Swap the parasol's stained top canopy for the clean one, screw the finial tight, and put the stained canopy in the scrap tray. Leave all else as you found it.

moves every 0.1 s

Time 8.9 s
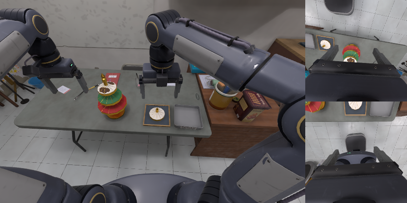C548 R508586330500600500600500503110e560534272 L422586337500600500400500497110e422537259

R501499499 L501499499
B503503500
B510510499
R499500500 B519520497
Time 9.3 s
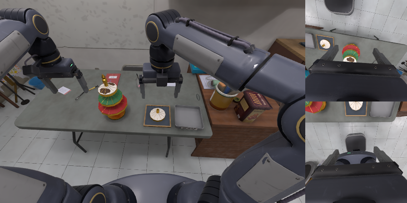C548 R508586330500600500600500503110e560534272 L422585337500600500400500497110e422537259

B528529496
B535536496
B540541495
B542543494
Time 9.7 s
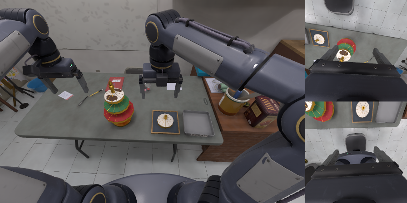C548 R508586330500600500600500503110e563534270 L422586337500600500400500497110e424537257

B542543495
B541542495
B536537495
B529529496
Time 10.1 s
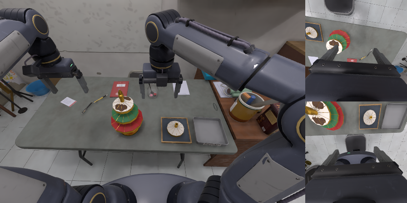C548 R508586330500600499600500503110e561534271 L422586337500600500400500497110e423537258

B519520498
B510511499
hold
hold
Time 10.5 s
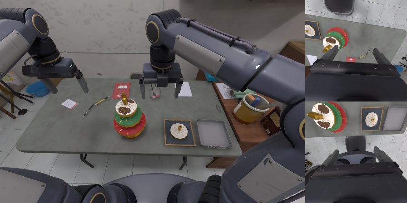C548 R508586330500600500600500503110e561534271 L422585336500600500400500497110e422537258

hold
hold
hold
hold
hold
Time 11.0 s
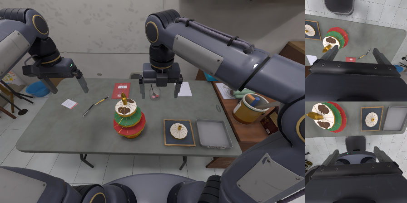C548 R508586330500600499600500503110e560534272 L422586337500600500400500497110e422537259

R505502503 L508502502500501500500
R510506508 L516505506500503500500
R519512516 L527509512500506500500
R527517523 L537512517500508500500
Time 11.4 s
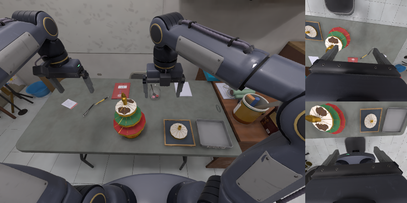C548 R512589334500600500600500503110e561535273 L428588340500600500400500502110e423537262

R532520528 L544515520500509500500
R531520529 L546515520500509500500
R531520528 L547516520501509500500
R527517525 L544517520501509500500
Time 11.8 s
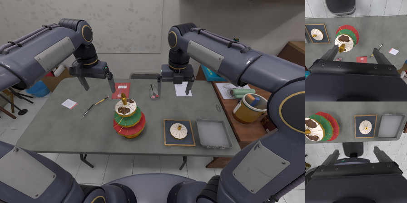C548 R525598347500600499600500503110e562536278 L447595349500600500401500515110e426539274

R520513518 L541519519500509499500
R513508512 L537521518500509499500
R506503505 L526523511501506500500
L516525505501503500500
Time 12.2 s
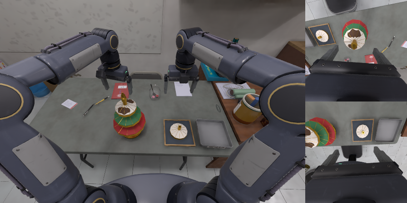C548 R531602353500600499600500503110e562537281 L463605356500600500404500527110e431542284

R500499498 L507526501
L502526500
R500500499 L500523500
L500518499
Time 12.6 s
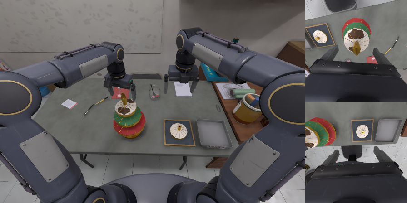C548 R532602353500600500600500503110e562537281 L465616357500600500404500528110e432543287

L500510499
hold
hold
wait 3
R500499498 L500498498
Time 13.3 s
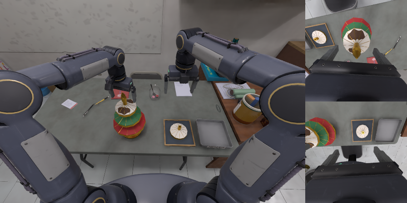C548 R532602353500600500600500503110e562537281 L465618357500600500404500528110e432543288

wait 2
R500499499
hold
L500500499500500500460
L500502500500500500460
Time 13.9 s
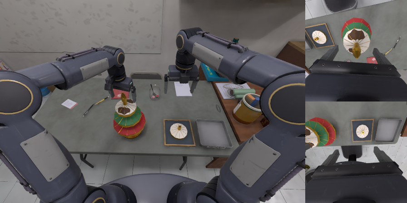C548 R532602353500600500600500503110e562537281 L465618357500600500404500528110e432543288

L500504501500500500460
L500506502
L500505502500500500460
L500503500500500500460
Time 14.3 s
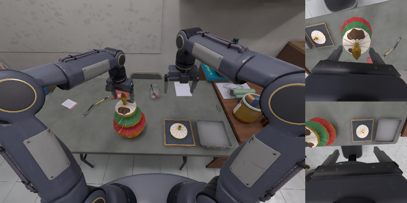C548 R532602353500600500600500503110e562537281 L465620358500600500404500528077e432544289

L500501499501500500465
hold
L500499499500500500460
L500499499500500500460
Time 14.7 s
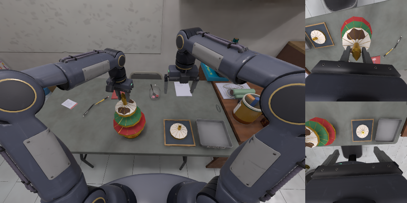C548 R532602353500600500600500503110e562537281 L465621358500600500404500528029e432544289

L500499499500500500471
hold
L501499499500497500500
L501499499500478500500
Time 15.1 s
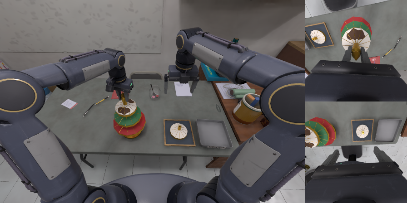C548 R532602353500600500600500503110e562537281 L465621358500600500403500526027e432544289

L501499499500458500500
L501499499500449500500
L501499499500448500500
L500499499500448500500
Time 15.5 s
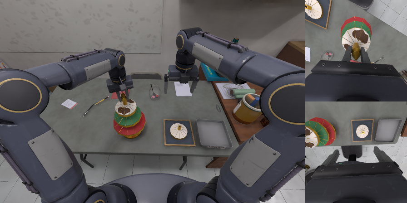C548 R532602353500600500600500503110e562537281 L465621358500600500409500459027e435543288

L500499499500447500500
L500499499500447500500
L500499499500447500500
L500498499500448500500
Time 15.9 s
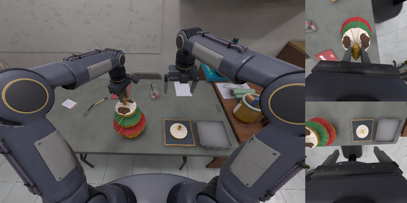C548 R532602353500600500600500503110e562537281 L464621359500600500466500406027e439541287

L500498499500448500500
L500498499500447500500
L500498499500447500500
L500498499500448500500e508499500
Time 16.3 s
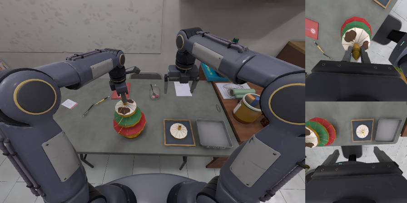C548 R532602353500600500600500503110e562537280 L464621359500600500543500410027e444540286

L500498499500451500500
L500498498500468500500
hold
hold
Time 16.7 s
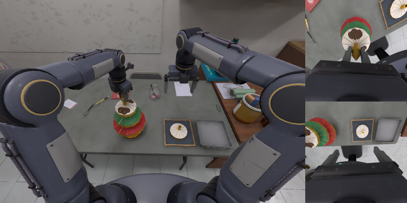C548 R532602352500600500600500503110e562537280 L464621358500600500579500439027e446540285

L500498498499500500500
hold
hold
L500498498500500500514
L500498498500500500509
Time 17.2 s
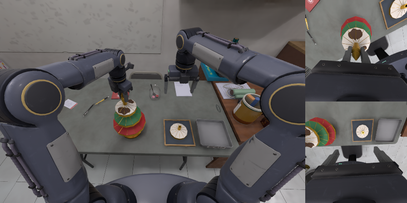C548 R532602352500600500600500503110e562537280 L464621358500600500580500439027e446540285

hold
hold
hold
hold
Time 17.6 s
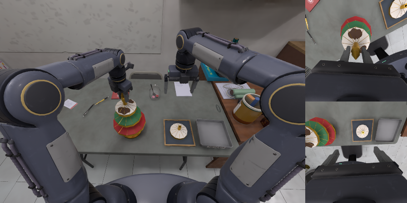C548 R532602353500600500600500503110e562537281 L464620358500600500580500439036e446540285

L500500500500504500500
L500500499500524500500
L500500498500544500500
L499499498500553500500
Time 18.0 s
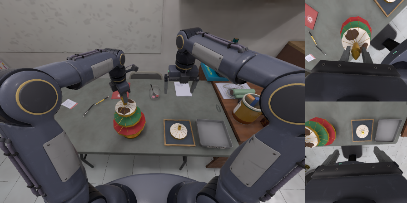C548 R532602353500600500600500503110e562537281 L464621359500600500546500411036e444540286

L500499499500556500500
L500500500500556500500
L500500499500555500500
L500499499500555500500
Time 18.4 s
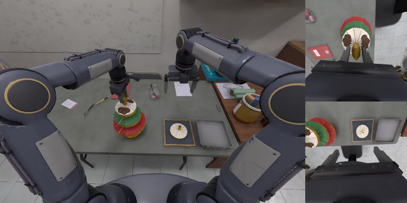C548 R532602353500600500600500503110e562537281 L464621359500600500464500407036e440541287

L500499499500555500500
L500499499500555500500
L500499499500556500500
L500499499500556500500
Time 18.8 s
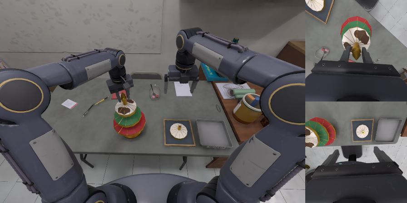C548 R532602353500600500600500503110e562537281 L465621359500600500407500463036e436542288

L500500498500556500500
L500500499500556500500
L500499499500556500500
L500499499500555500500
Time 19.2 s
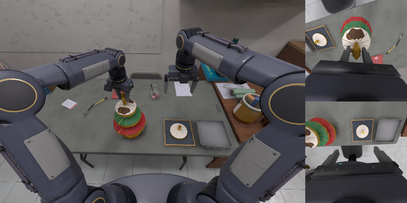C548 R532602353500600500600500503110e562537281 L465621358500600500406500535036e432544289

L500500499500556500500
L500500499500556500500e488507506
L500499499500556500500
L500499499500555500500
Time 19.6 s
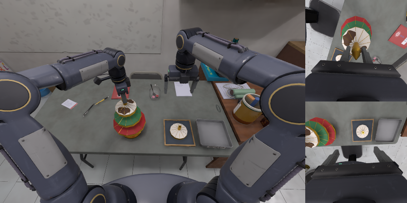C548 R532602353500600500600500503110e562537280 L465621358500600500474500596036e427546291

L500499499500555500500
L500499499500555500500
L500499499500556500500
L500499499500556500500
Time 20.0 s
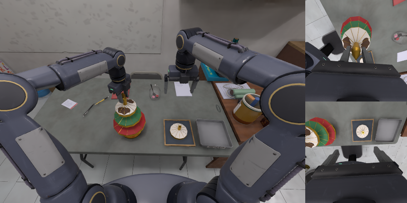C548 R532602353500600500600500503110e562537281 L464620358500600500553500585036e424549293

L500500499500555500500
L500500498500556500500
L500499499500556500500
L500499499500555499500
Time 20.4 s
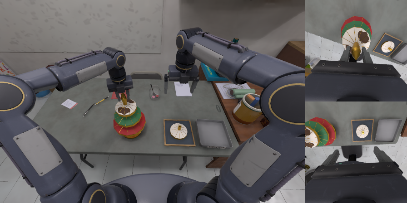C548 R532602353500600500600500503110e562537281 L464620358500600499599500517036e420552295

L501500499500551499500
L500500499501533500500
L500499499501512500500
L500499499500502500500
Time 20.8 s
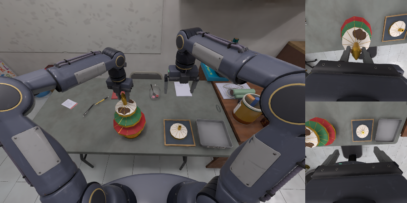C548 R532602353500600500600500503110e562537280 L464621358500600500597500478036e418553295

L501499499500500500464
hold
hold
hold
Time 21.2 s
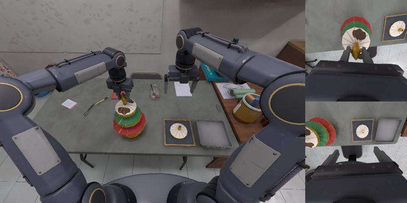C548 R532602353500600500600500503110e562537281 L464621358500600500597500477032e418553296

hold
hold
L500499499500496500500
L500499499500477500500
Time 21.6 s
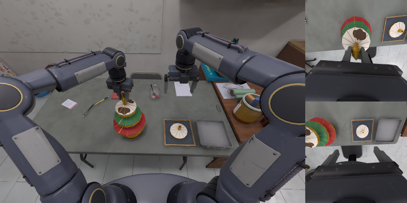C548 R532602353500600500600500503110e562537280 L464621358500600500599500484027e418553296

L500499499500456500500
L500499499500446500500e507495498
L500499499500444500500
L501499499500445500500
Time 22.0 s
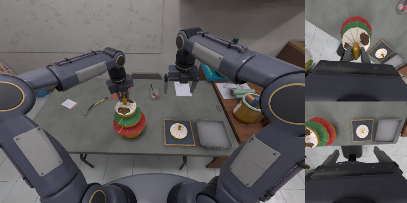C548 R532602353500600500600500503110e562537281 L464621358500600500581500559027e421551294

L501499499500444500500
L501499499500444500500
L501499499500444500500
L501499498500443500500
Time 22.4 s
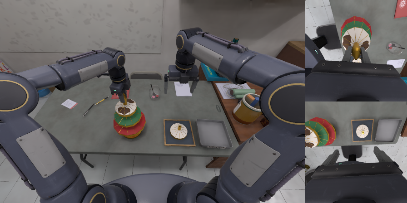C548 R532602353500600500600500503110e562537281 L464620358500600500510500599027e425548292

L501499498500444500500
L501499498500444500500
L501499498500444500500
L501499499500445500500
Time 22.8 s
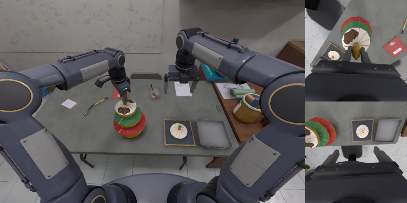C548 R532602353500600500600500503110e562537280 L464620358500600500433500574027e429545290

L501499499500444500500
L500499499500445500500
L500499499500444500500
L500499499500444500500
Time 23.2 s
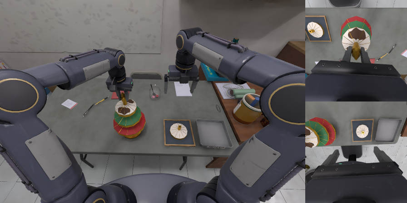C548 R532602353500600500600500503110e562537281 L464620358500600500400500501027e433543289

L500499499500444500500
L500499499500443500500e506498499
L500499499500444500500
L500499499500445500500
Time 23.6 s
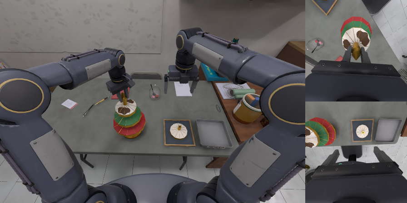C548 R532602353500600500600500503110e562537281 L464620359500600500433500426027e436542288

L500499499500444500500
L500499499500443500500
L500499499500444500500
L500499499500444500500
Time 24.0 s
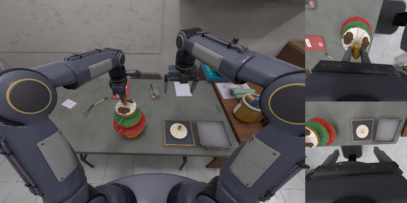C548 R532602353500600500600500503110e562537281 L464620359500600500510500400027e441541286

L500499499500444500500
L500499499500444500500
L500499498500447500500
L500499498500467500500
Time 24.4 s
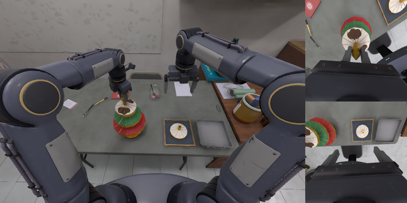C548 R532602353500600499600500503110e562537280 L464620359500600500577500436027e445540285

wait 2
L500499498500500500500
L500499498500500500515
L500499498500500500509
hold
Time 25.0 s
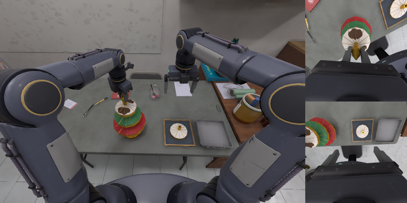C548 R532602353500600500600500503110e562537280 L464620358500600500579500439027e446540285

hold
L500500499500504500500
L500500500500523500500
L500500500500544500500
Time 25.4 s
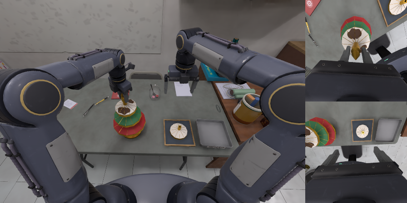C548 R532602353500600500600500503110e562537281 L464620358500600500570500428036e445540285

L500499499500553500500
L500499499500555500500
L500499499500557500500
L500499499500556500500
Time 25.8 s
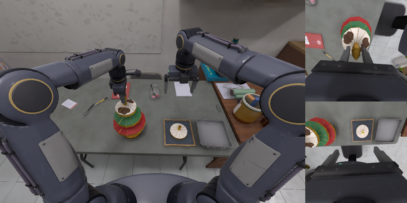C548 R532602353500600500600500503110e562537281 L464620359500600500495500400036e441541287

L500499499500555500500
L499499499500556500500
L500499499500555500500
L501499499500556499500
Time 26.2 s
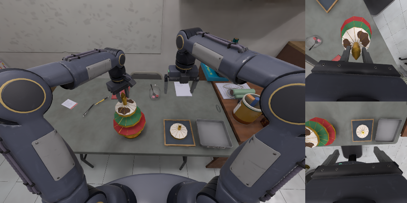C548 R532602353500600500600500503110e562537281 L464620359500600500423500436036e437542288

L500500499500557500500
L500500498500555500500
L500499498500555500500e488506505
L500499499500556500500
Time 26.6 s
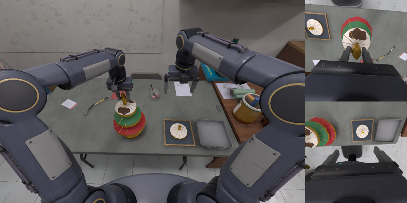C548 R532602353500600500600500503110e562537281 L465620358500600500401500515036e432544289

L500500500500555500500
L500500499500555500500
L500499499500555500500
L500499499500555500500
